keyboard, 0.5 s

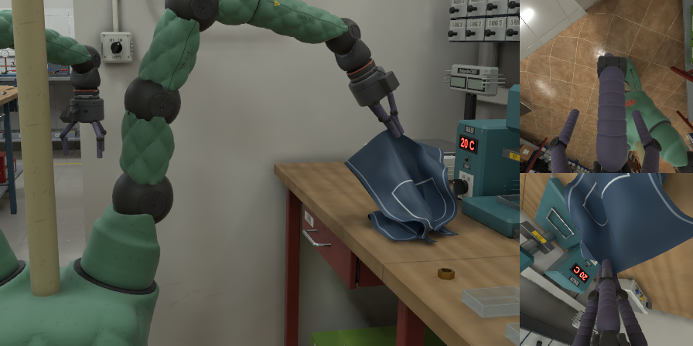R 303 197 1393, 53 84 9, -83 54 -15, 4. L -441 295 1622, 0 100 0, 98 0 18, 102. Camera 1269, 0 21 98, 100 -1 0

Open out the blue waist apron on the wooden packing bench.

R> s1 x4
